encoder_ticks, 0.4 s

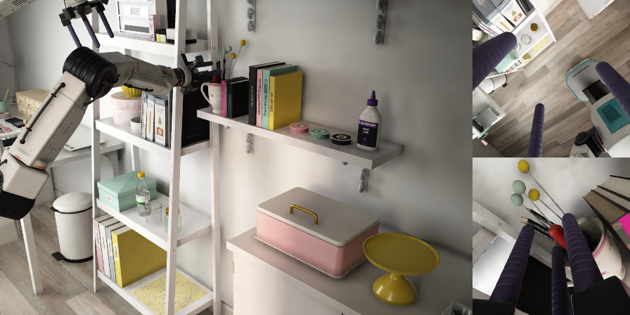R joints 145 10 31 82 -134 -40 -49, 889 -111 442, 100 0 0, 0 -100 3, 45. L joints 164 18 53 66 9 -119 52, 539 93 559, 31 -16 -94, -44 -90 0, 116. Torso joints 650. Camera -257 -1395 755, 66 67 -36, 71 -70 0
3695,2163,2401,2981,528,1590,1492,45,3914,2258,2654,2803,2151,700,2640,116,650

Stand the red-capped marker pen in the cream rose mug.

3701,2159,2398,2978,537,1597,1484,34,3914,2258,2654,2803,2151,700,2640,116,650
